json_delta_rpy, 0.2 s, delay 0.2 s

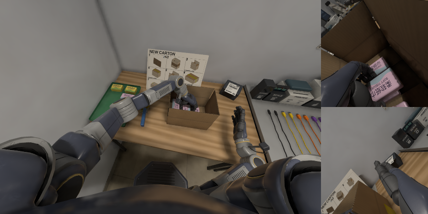R 409 -326 933, 73 68 0, 68 -73 0, 29, tips 55 104 75, 26 143 96, 5 153 102, -18 145 97, -40 123 85. L 508 -152 821, -3 6 -100, 9 99 5, 63, tips 15 -8 124, 21 -85 126, 4 -86 126, -13 -86 122, -28 -88 109. Base. Head 3 56. Camera 104 3 1435, 56 3 -83, 6 -100 0

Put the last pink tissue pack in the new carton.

{"right": {"grip": 0.30}, "left": {"position": {"x": -0.5, "y": 1.2, "z": 37.4}}}
